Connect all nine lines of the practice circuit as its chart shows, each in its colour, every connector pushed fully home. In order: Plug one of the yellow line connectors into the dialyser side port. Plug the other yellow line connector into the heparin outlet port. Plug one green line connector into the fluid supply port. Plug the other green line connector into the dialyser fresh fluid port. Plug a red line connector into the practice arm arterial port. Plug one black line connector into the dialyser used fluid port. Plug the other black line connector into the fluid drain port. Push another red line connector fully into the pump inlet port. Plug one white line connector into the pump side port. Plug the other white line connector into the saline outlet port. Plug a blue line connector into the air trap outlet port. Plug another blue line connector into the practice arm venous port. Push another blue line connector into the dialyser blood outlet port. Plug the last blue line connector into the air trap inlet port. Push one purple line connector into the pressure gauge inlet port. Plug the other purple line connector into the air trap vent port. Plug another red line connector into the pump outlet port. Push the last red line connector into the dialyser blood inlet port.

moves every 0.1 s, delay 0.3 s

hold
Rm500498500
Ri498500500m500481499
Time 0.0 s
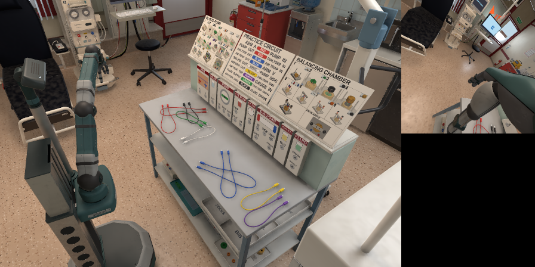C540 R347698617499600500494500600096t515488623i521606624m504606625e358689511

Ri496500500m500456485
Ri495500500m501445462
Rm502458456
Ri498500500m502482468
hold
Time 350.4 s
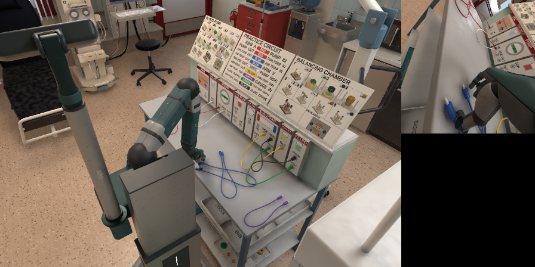C540 R502785514536593495514500599038t515510614i515582614m506544574e486646491

R501497506t501503498
R501502504500500500500
R500506502t500501500i500499500
R500509501t500501500
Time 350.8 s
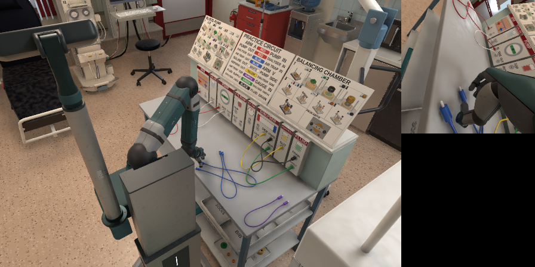C540 R503783516535593496514499599019t516522606i517569608m506544574e485644491

R500509501i500499500
R500508500t500502500i500496499
R500506499t500501500i500499500
R500503500t500503499i500497499m500500499
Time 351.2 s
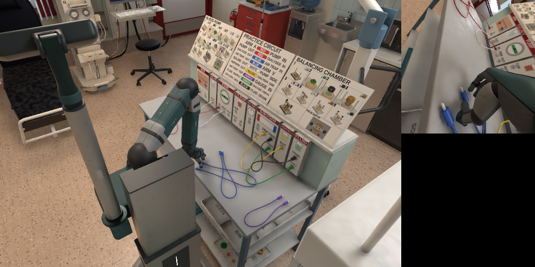C540 R503786517535594496514499599017t517524606i517568608m506544574e485647492

Rt501501500i500502501m500500501
Rt500501500m500500501
Ri499503501
Rt500504500i500497501
R500503498
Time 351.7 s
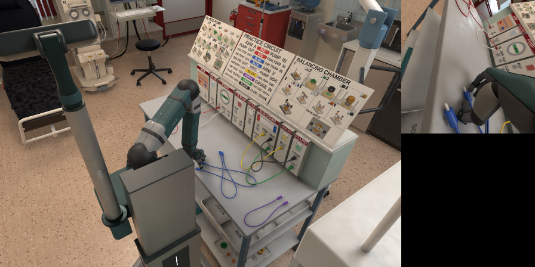C540 R503787517535594496514499599014t517526606i518566607m506544574e486649493

R501504497t501504500
R501504496t501503500i501496501
Ri500496501
Rt500502501
Rt500497501i500496501
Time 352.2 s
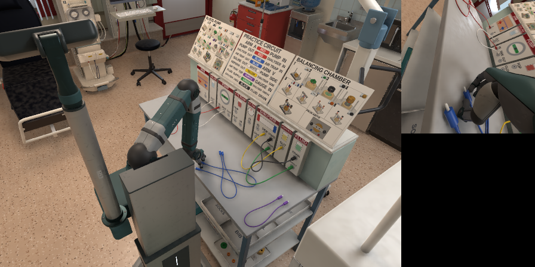C540 R503787516535593496514499599009t517530606i518564607m506544574e486649493

hold
Ri500496501
hold
R499503497i500497502
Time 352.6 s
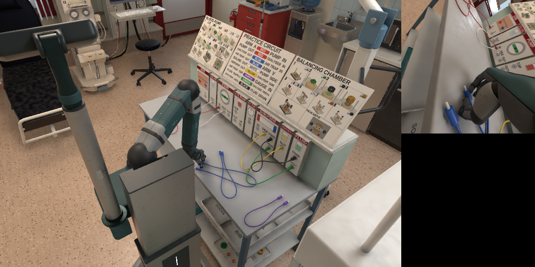C540 R503787516535593496514499599006t517531606i518560607m506544574e486649493

Ri500497501
Ri500496501
Ri500496501
Rt500501500i500501501
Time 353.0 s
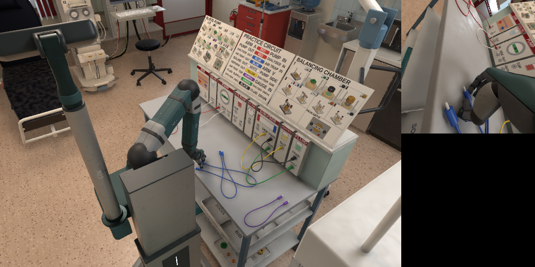C540 R503787516535593496514499599007t517529606i519557607m506544574e486649493

Rt500504499i500499499m500500498
Rt501507498i501496498m500500497
Rt501507497i501494497
Rt501505498m500500497
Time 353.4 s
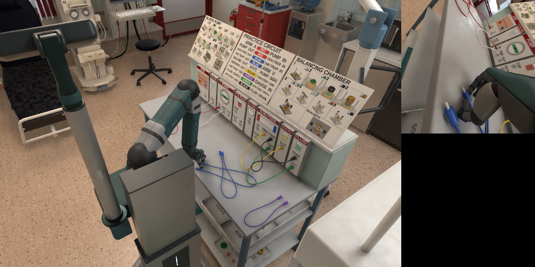C540 R503787516535593496514499599006t517529606i519556607m506544574e486649493

Rt501505498i501492498m500500497
Rm500500497
Rm500500497
hold
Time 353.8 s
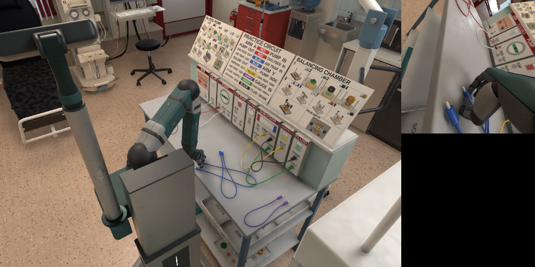C540 R503787516535593496514499599002t517533606i519557606m506544571e486649493

Rm500500497
hold
Rm500500497
hold
hold
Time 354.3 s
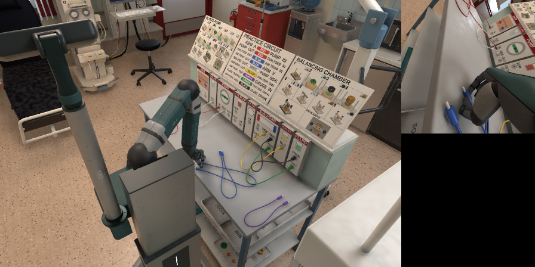C540 R503787516535593496514499599002t517533606i519556607m506544566e486649493

R501504499500505504500m500501498
R502504499501509508500
R502504499501512510500
R502504498502514511500
R502504498503515511500
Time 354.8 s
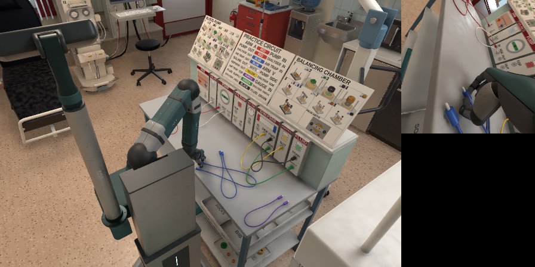C540 R502787516530595495521499598002t517533606i519556607m506545563e486648492

R502505498504516511500
R502505497505516510500
R502505497505516510500
R501504497505516510500
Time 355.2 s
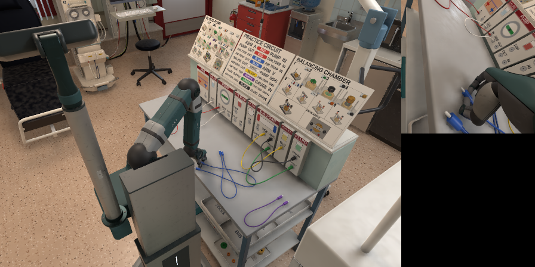C540 R502787516513599495541499591002t517533606i519556607m506545562e487647491

R501504498506516509500
R501504498506516509500
R501504498507516509500
R501504498507516508500
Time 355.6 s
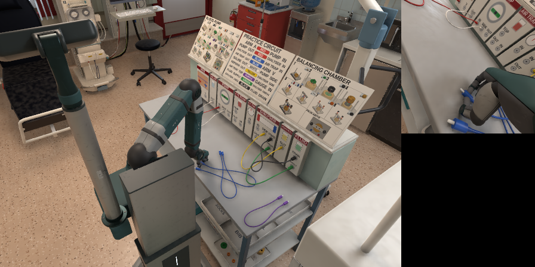C540 R502788516499600502561499579002t517534606i519556607m506545562e488647490

R500503498508516508500
R500503498509515507500
R499503498510515507500
R499503497510515507500
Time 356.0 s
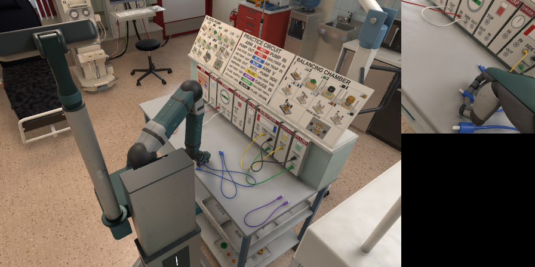C540 R502788516488598516579499561002t517534606i519556607m506545562e490649490

R499503498511515507500
R499504498512514506500
R499504498513514506500
R499504498513513505500
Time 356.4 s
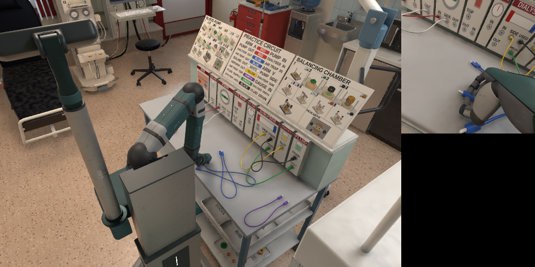C540 R502787516484593534590499543002t517534606i519556608m506545562e492652490

R499504499514512505500
R499504499513511504500
R499504499512509504500i501492495
R499503499507505502500
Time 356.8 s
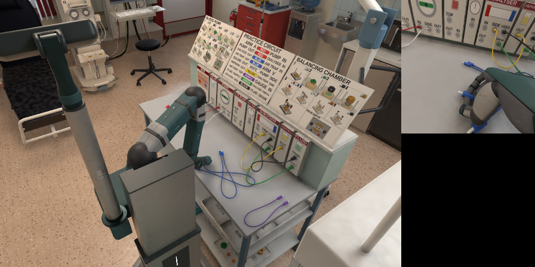C540 R502787517486584552596499528002t518534606i519556608m506545562e494659492

R499503499503502501500
hold
hold
hold
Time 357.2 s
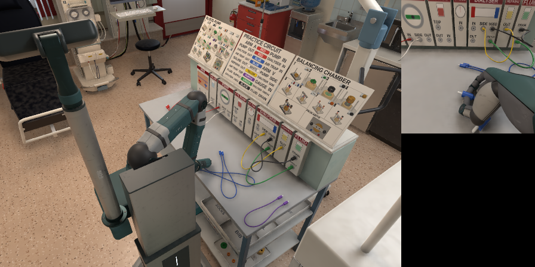C540 R502787517488577562598499520002t518534606i519556607m506545562e495663493

hold
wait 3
Rt500508496i503487493m500500501
Rt501514492i504482488
Rt501515492
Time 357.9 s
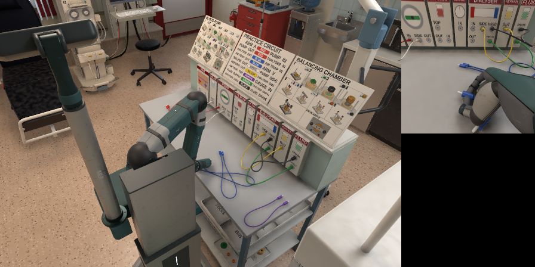C540 R502787517488577562598499520002t518534606i519556607m506545562e495664493

Rt501516491i504481487
Ri504481488
hold
hold
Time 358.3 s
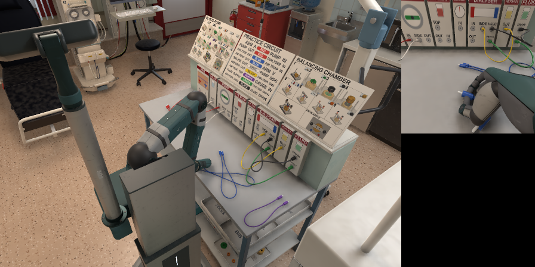C540 R502787517488577562598499520001t518534605i519555607m506545563e495664493

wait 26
R500502500
R500499500501500500500
R501494500502501499500
R503488500504501498500t500514493m500500499
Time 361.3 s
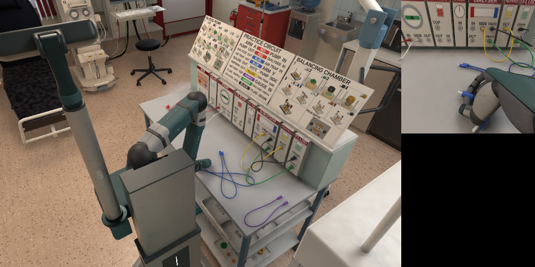C540 R502787517488577562598499520001t518534605i519555607m506545563e495664493

R504483500505502497500t500510495i503485490
R507477499508503496500t499506498i502488493m500501498
R510472499510504496500t500506497i502489493m500500499
R513468498512505495500i502488493
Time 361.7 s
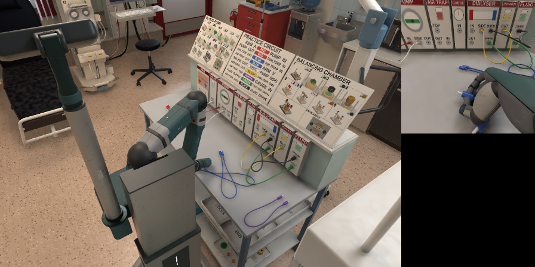C540 R502784517490575565598497519001t517534606i519555607m506545563e495662492

R515466497514506495500t502510495i501487492m500500501
R518464495515508495500t502512493i502485490m500500501
R520463492517508495500t503514492i504484489
R523464490517509496500t503516491i503483488
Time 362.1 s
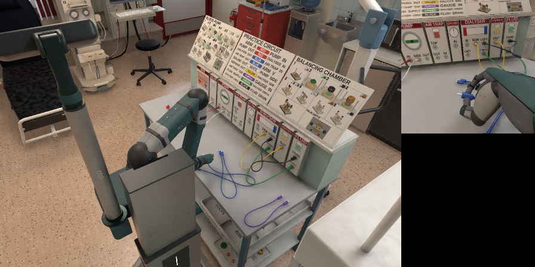C540 R507771517499565576599488511002t516533607i519555607m506545562e496657489

R526466489517509497500t503518489i504481486
R528467488517509497500
R530467486517510497500
R533466483516510498500
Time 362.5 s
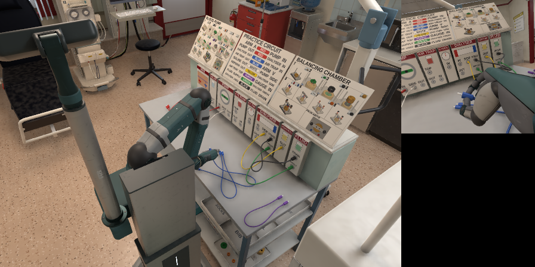C540 R517754514513545588598481495002t516533607i519555607m506545563e500653483

R535465481516510498500
R536463481515509498500
R536462481515509499500
R534463479514508499500
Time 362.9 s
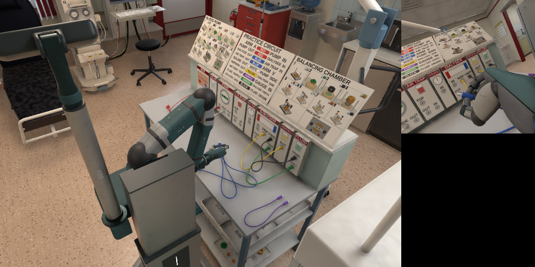C540 R530739508527523594596482477001t516534607i519554607m506545563e505648475

R533464478514508499500
R533463480514507499500
R534461482513506499500
R533459482513505499500
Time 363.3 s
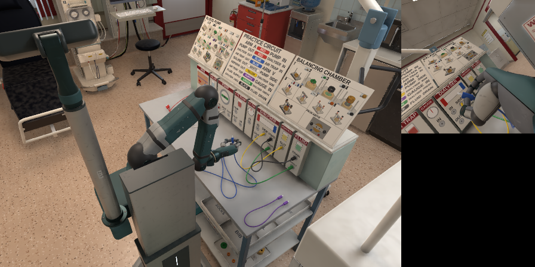C540 R545722500538502592592487462001t516534607i519554607m506545563e505639465

R532458482513505499500
R531456482512504499500
R529455483511503499500t505518489i504482487
R526453484511503499500
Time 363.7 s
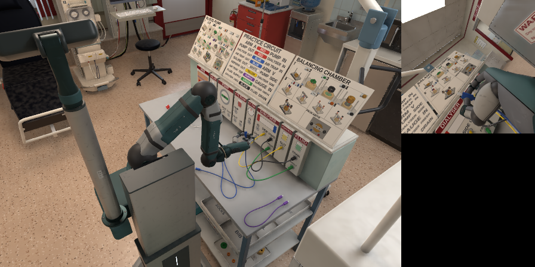C540 R560705493545484588588494454001t516534607i519554607m506545563e501629455

R523452485511502499500
R521451485510502499500
R519450486508502499500
R515448489506501499500
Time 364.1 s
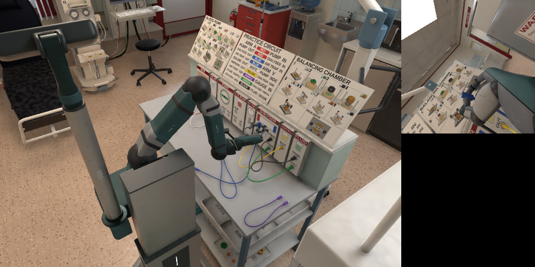C540 R571685487548469582586501450002t517533607i519555607m506545563e494619448

R512447492505501499500t502514492i503485490
R507447494504500499500t502512493i503487492
R502447495503500500500t501507496i502491495m500500499
R499447496502500500500
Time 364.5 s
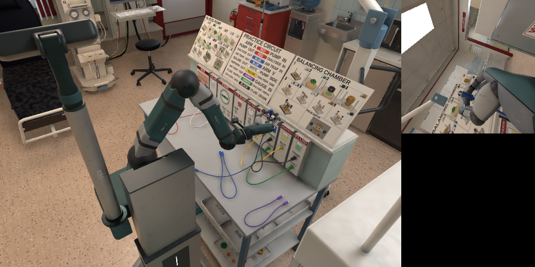C540 R579663482549459577586506449002t518533607i519555607m506545563e482611441

R497446498t501508496i502489494
R496446500t501507496i500490494
R493446502500499500500m500500501
R489446506500498500500
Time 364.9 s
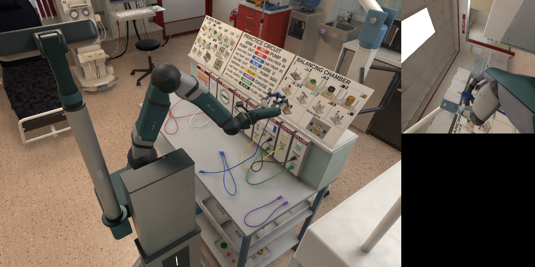C540 R580640480549455575586508449002t518533607i522555608m506545562e466604436

R486448510500497500500
R485455512500497500500
R485462511500497500500
R485470510500497500500
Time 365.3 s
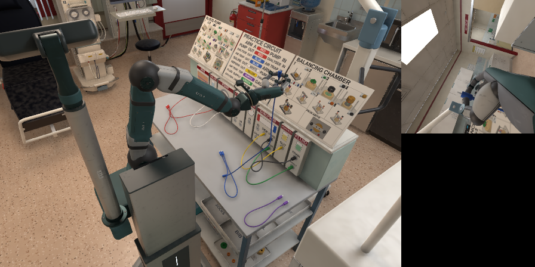C540 R576617482547455576587508451002t518533607i521555608m506545562e451601431

R486475510500497500500
R488482509499497500500
R491487509
R495493505
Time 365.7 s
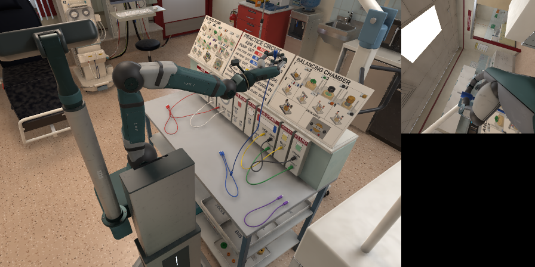C540 R569601486544455578589508455002t518533607i521555608m506545563e443600428

R498498502500499500500
R500500501
hold
hold
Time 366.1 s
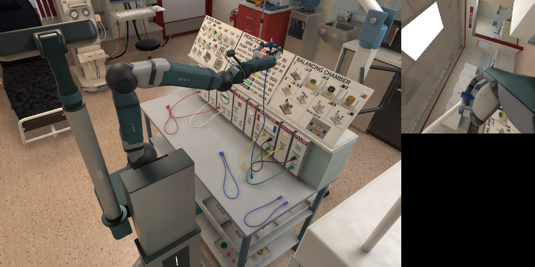C540 R566597489542456579590508457002t518533607i521555608m506545563e441600427

hold
hold
hold
hold
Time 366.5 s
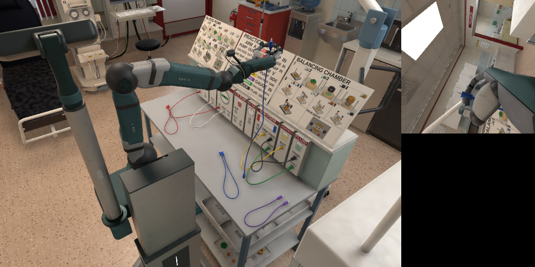C540 R566597489542456579590508457002t518533607i521555608m506545563e441600427

Rt502508496
hold
hold
hold
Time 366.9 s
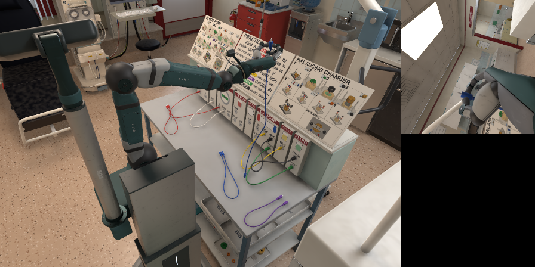C540 R566597489542456579590508457002t518533607i521555608m506545563e441600427

hold
hold
hold
hold
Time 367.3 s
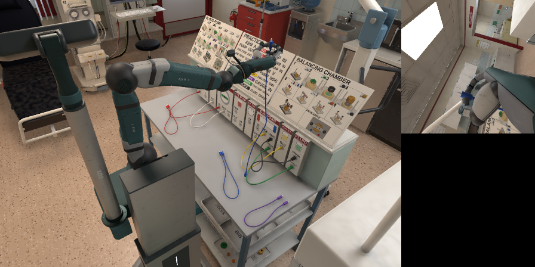C540 R566597489542456579590508457002t518533607i521555608m506545563e441600427

hold
hold
hold
hold
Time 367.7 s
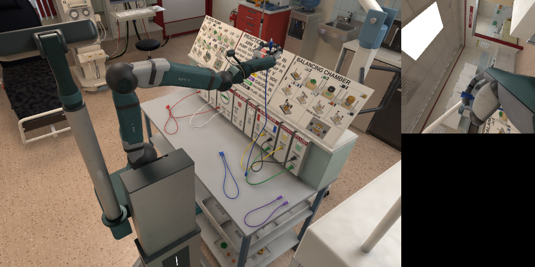C540 R566597489542456579590508457002t518533607i521555608m506545563e441600427

hold
hold
hold
hold
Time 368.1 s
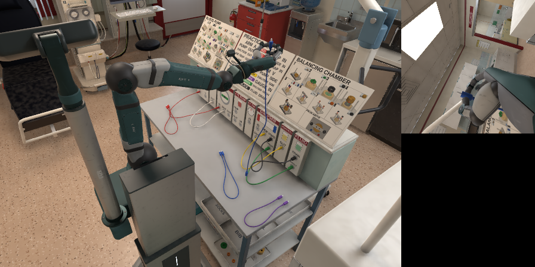C540 R566597489542456579590508457002t518533607i521555608m506545563e441600427

hold
hold
hold
Rt503508495
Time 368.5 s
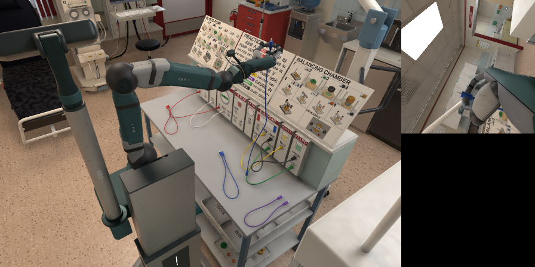C540 R566597489542456579590508457002t518533607i521555608m506545563e441600427

hold
hold
hold
hold
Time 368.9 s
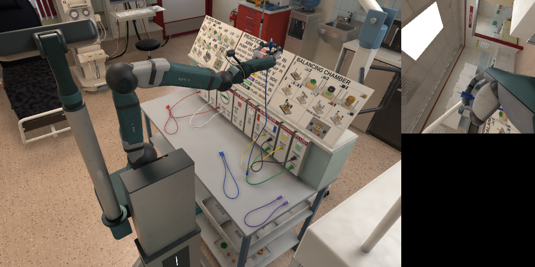C540 R566597489542456579590508457002t520533607i521555608m506545563e441600427

hold
hold
hold
hold
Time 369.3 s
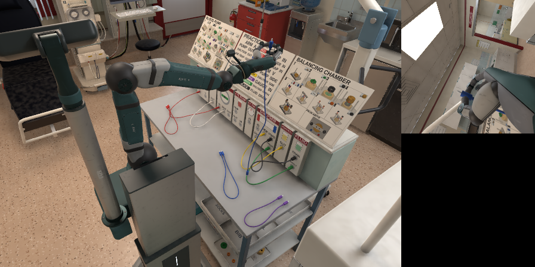C540 R566597489542456579590508457002t520533607i521555608m506545563e441600427

hold
hold
hold
R496500504500499500500
